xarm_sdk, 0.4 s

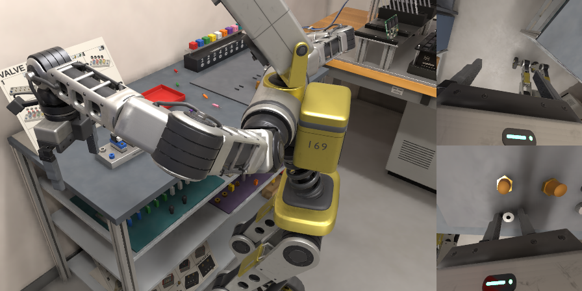R 167 -611 20, 0 0 -100, -10 -100 0, 36. L 384 384 317, 0 0 -100, 0 -100 0, 110. Base. Camera -65 878 805, 24 -77 -59, -95 -30 1
right.set_servo_cartesian([166.6, -610.7, 20.0, 180.0, -0.2, -5.5])
right.set_gripper_position(278)
left.set_servo_cartesian([384.4, 383.7, 317.0, 180.0, -0.1, 0.1])
left.set_gripper_position(850)
base.move(0.0, 0.0, 0.0)

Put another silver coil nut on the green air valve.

right.set_servo_cartesian([165.8, -610.4, 17.0, 180.0, -0.2, -6.0])
right.set_gripper_position(108)
left.set_servo_cartesian([384.6, 382.9, 317.0, 180.0, 0.0, 0.1])
